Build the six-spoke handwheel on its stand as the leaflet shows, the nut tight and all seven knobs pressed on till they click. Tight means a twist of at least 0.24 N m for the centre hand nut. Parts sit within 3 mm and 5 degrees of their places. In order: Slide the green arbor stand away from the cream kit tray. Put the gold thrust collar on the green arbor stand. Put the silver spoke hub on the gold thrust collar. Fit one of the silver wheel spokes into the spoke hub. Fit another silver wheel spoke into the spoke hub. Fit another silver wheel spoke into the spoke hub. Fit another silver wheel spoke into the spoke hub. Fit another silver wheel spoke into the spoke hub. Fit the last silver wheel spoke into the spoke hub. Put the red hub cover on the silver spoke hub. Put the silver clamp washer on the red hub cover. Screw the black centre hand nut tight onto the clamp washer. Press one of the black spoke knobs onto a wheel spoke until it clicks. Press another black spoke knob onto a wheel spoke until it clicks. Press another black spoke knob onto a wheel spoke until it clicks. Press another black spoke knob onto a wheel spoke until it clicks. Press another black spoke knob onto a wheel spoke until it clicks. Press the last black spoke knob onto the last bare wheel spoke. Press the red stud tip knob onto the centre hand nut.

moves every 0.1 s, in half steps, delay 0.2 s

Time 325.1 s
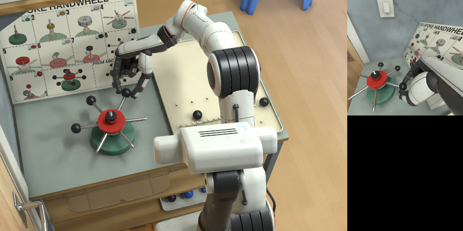C557 R477836487480582446406501535012t521543676i522590678m510562593r486559584l469558576e540734427

R502504499
R502508499
R501506497
R500502493
R500498488
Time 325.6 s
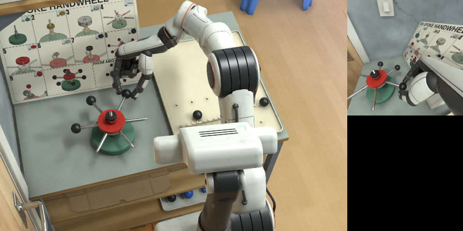C557 R477837488480582446406501535012t521543676i522590678m510562593r486559584l469558576e540735428

R499496487
R497496488i501495499
R496498486t502504500i501494499
R497500488t502505499i501493498m500501499r499501499l500501499
Rt504507499i501492498m500501498r499501498l500501498
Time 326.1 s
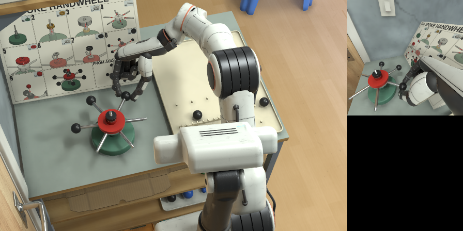C557 R477837486480582446406500535011t519543676i522590678m510562594r486559584l469558576e540733427

Rt503509498i501492498m500501497r500501497l500501498
Rt503510498i501491498r500501497l501501498
R501498497t503509498i501492498m500501498
R503498505t503507498i501493498l500500499
R507498512t503506499i501495499
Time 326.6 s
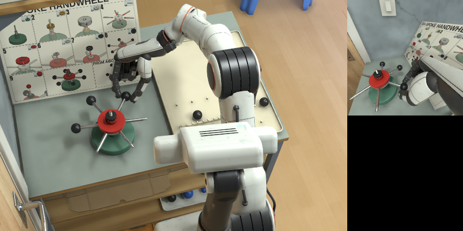C557 R476837485480582446406500535012t520543676i522589678m510564590r486560580l469559573e540733426

R506498510t502504499i500496499m499499502r500500501l501499501
Rt500504499m499499503r500499502l501499502
Ri500497499m500499504r500499503l501499503
Rm500499504r500499503l501499503
Rr500499503
